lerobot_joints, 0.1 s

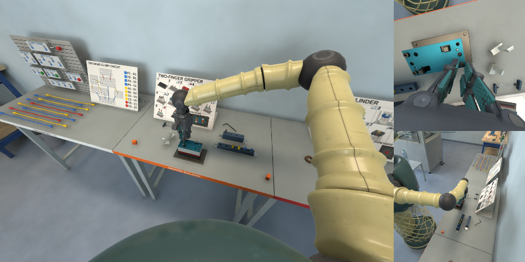R joints 104 26 64 105 98 68 -55, 699 -3 98, 0 0 -100, 78 63 0, 15. Torso joints 705. Base. Head -6 45. Camera 131 -9 705, 70 -7 -71, -11 -99 0
{"j1.pos": 104.1, "j2.pos": 26.3, "j3.pos": 64.0, "j4.pos": 104.7, "j5.pos": 97.7, "j6.pos": 68.2, "j7.pos": -54.8, "grip.pos": 14, "t1.pos": 704.7, "forward.pos": 0.0, "left.pos": 0.0, "turn_left.pos": 0.0, "pan.pos": -6.0, "tilt.pos": 45.3}

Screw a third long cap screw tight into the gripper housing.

{"j1.pos": 103.5, "j2.pos": 26.1, "j3.pos": 64.8, "j4.pos": 104.1, "j5.pos": 97.5, "j6.pos": 68.7, "j7.pos": -72.0, "grip.pos": 0, "t1.pos": 704.8, "forward.pos": 0.2, "left.pos": 0.0, "turn_left.pos": 0.0, "pan.pos": -6.0, "tilt.pos": 45.3}
